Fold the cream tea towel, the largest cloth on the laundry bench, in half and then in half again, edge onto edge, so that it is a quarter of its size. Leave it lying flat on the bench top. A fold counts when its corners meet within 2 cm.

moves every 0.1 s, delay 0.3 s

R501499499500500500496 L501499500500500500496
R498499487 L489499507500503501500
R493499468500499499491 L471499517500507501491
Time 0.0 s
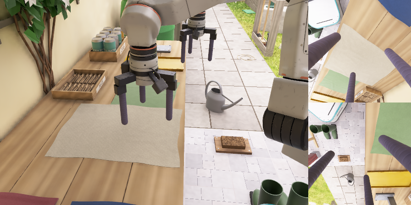C531 R540601508500600500422500438116e639531512 L492596394500600500421500438116e585501403

R490500455 L459501523500509501500
R488501451500499499496 L454502524500510501496e458506507
R489501452499499499500 L456502524500510502500e459508508
R490501453499499499495 L457502525500510502496e460510507
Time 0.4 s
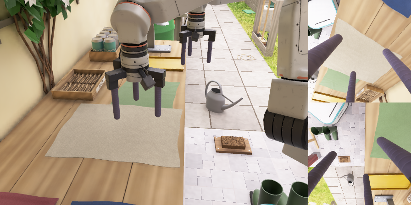C531 R538601496501600500422501437107e634530508 L481596401499600500416499445107e575501404

R491502453499499499500 L458503526500510502500e459512506
R491503453499499499496 L457504525500510502495e460514506
R490504453 L457505525500510503500e460517507
R490505454499499499496 L457507525500510503496e460520507
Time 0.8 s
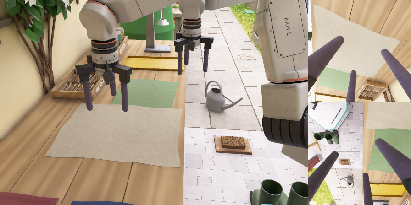C531 R532602475503600499423502436098e625530500 L461597412498600499409498459099e557505407

R490506454 L458508525500510502500e459523507
R490508454499499499496 L458510524500509502496e459527506
R491510455 L459513524500509503500e460530506
R491513456499499500500 L459515524500510503500e460534506
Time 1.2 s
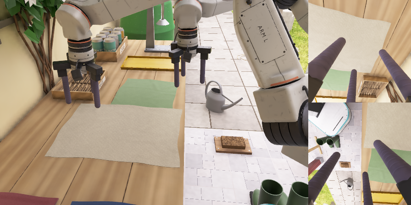C531 R527605454505600499424503435091e615531490 L441601423496600499404496474090e539513409

R494510468 L471512517500507502500e468527501
R498504486 L489505507e483511493
L500498502e492500487
R504498501500500500500 Le493498486
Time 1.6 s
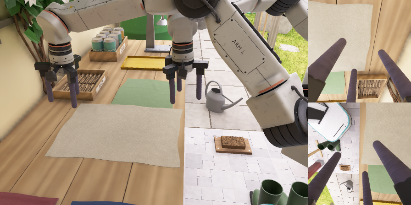C531 R522610436507600498425504434087e606535480 L424608433494600499401494486086e523526411

Le492500486
R500500500 Le492502486
Re497507502
Re495512508
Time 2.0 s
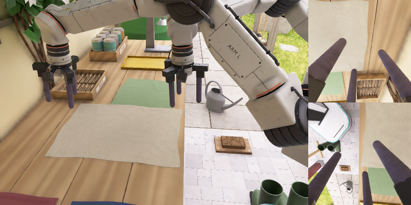C531 R522610436507600498425504434087e606535480 L424607434493600499401493486086e521524405

Re494514510
Re494515509
R502499499e494516508
R501500497500500500496e493517507 L500500500500501500496
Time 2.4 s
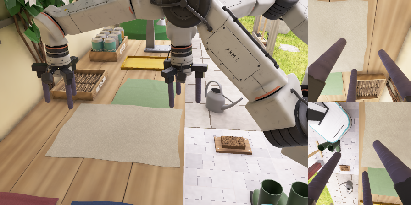C531 R522610436507600498425504434087e605538483 L423608434493600499401493486086e520524402

R498509485e486521498 L488511507500503500500e481518500
R494521473500499500500 L475525514500506501500e468535502
R494532474500499499500 L476538512500505501500e471538505
R497539484 L486544507500503501500e480531507
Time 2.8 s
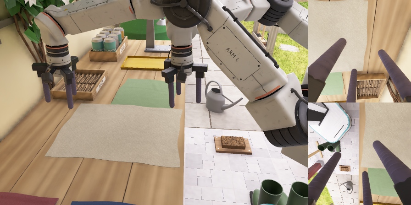C531 R522611433506600498425503434086e601546485 L422609435493600499401493488083e517527402

R501538494 L496541504e487522508
R503534499 L501534502
R503521500 L503520500
R501507499
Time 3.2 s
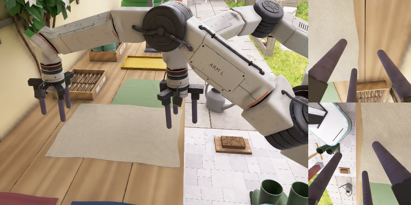C531 R519628425508600498425505434083e595555482 L413628439493600499400493494082e508539405

L501498499
hold
hold
R502499501
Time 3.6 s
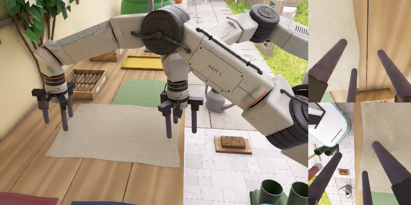C531 R519633425508600498425504433083e595558483 L414633439492600500400492494082e508541405

L502498500
L503497500
L503497500
hold
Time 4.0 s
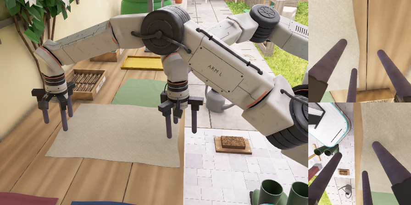C531 R519633425508600498425504434083e595558483 L414634439492600500400492494082e508541405

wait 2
R501501500 L502501500
R501503500 L502503500
R501504500 L502504500
R502504500 L501503499
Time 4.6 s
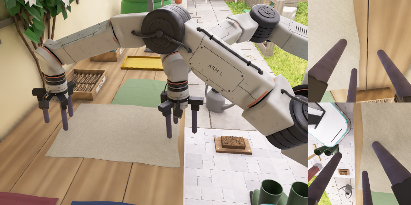C531 R519634425508600498425504434083e595558483 L414633439492600500400492494082e508540406

R502504499 L501502499
R501503499 L502502500
R501502500 L502502500
R502502500 L502501500
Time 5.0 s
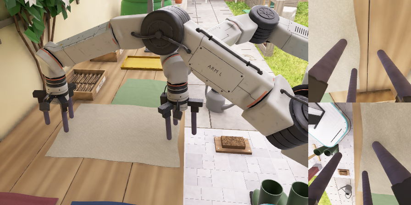C531 R519636425508600498425504434083e594559483 L414636439492600500400492494082e507541406

R502502500 L502501500
R501502500 L502502500
R501503500 L501502500
R501499500 L501499500
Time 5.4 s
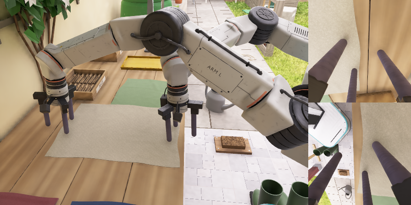C531 R519637425508600498425504434083e594560484 L414637439492600500400492494082e507541406

hold
hold
hold
hold
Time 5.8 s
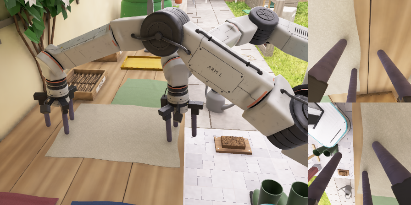C531 R519637425507600498425504434083e594560483 L414637439492600500400492494082e507542406

hold
R502501500 L501500499
R502502500500500500490 L501501499500501500487
R500502500500501500490 L502502499500499500500
R498502500500503500490 L504502498500497500473
R497502500500505500490 L506502498500496500500
R497502500500506499490 L506502499500494501477
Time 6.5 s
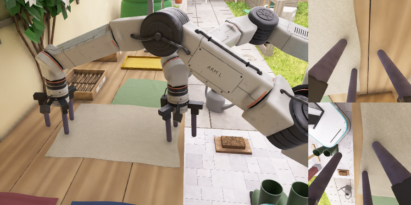C531 R519637425507600498425504434083e594560483 L414637439492600500400492494082e507542406

R496502501499507499490 L505502499500493501500
R496503501499509500490 L505502499500491500485
R496503501500511500490 L506502499500489500500
R496503501500512500490 L506502499500488500489
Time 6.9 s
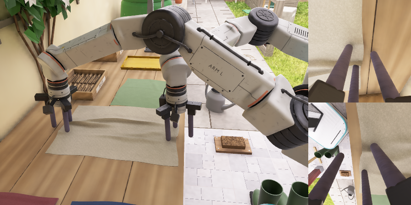C531 R517637425507600497420504439066e593561482 L416637439492600499401492487041e509540407

R497503500500512500490 L506502499500487500500
R497503501500512500490 L505502499499488500491
R498503501499507500490 L505502500499493500491
R498503501499503500490 L504502500500498500495
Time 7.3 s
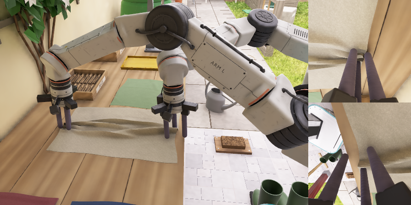C531 R515637426506600496411504454047e593562482 L418638439492600498405492471018e510539409

R500503501500501500490 L504502500500499500495
R500501500500500500490 L503501499500500499495
R500495498496500502490 L503495498
R499488496493500504490 L503487496
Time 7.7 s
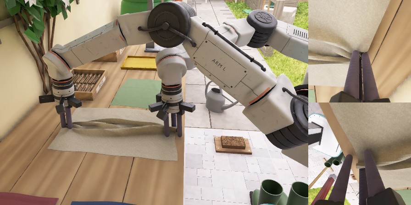C531 R514638426506600495408504462028e593562482 L419638439492600497408491462009e511538410

R499478493491500503485 L503477492498499501500
R499475488490500502500 L503473488497499501500
R500484491494501501500 L502482490498500500500
R501495496498500500500
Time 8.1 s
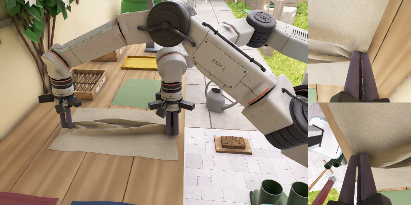C531 R513634425503599489408498462009e594563486 L420635438493600497408492462009e513535409

hold
hold
hold
hold
